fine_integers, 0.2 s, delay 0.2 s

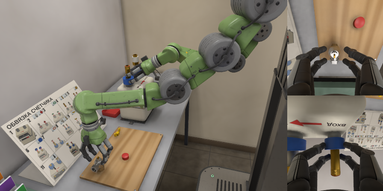R 601 -14 959, 86 14 -50, -15 99 2, 42, tips 18 -30 145, 18 28 145, -18 17 145, -18 -18 146. L 579 391 778, 0 0 -100, -100 0 0, 44, tips 19 30 147, 18 -30 147, -18 -30 147, -18 30 147. Base. Camera 147 891 1370, 35 -81 -46, -93 -36 -7
60072,-1363,95943,-1475,20854,1076,4234,1821,-3005,14533,1842,2829,14534,-1842,1682,14546,-1842,-1774,14561,57921,39070,77798,22219,-22174,-40,4388,1851,3004,14661,1842,-2984,14684,-1842,-3017,14658,-1842,2956,14653,0,0,0

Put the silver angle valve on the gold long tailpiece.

60113,-1326,95981,-1466,20806,1096,2751,1837,-735,13847,1842,-368,13334,-1842,-1701,12759,-1842,1609,12775,57934,39122,75491,22280,-22106,-12,3691,1851,2404,14661,1842,-2384,14684,-1842,-2417,14658,-1842,2456,14653,-13,-7,0
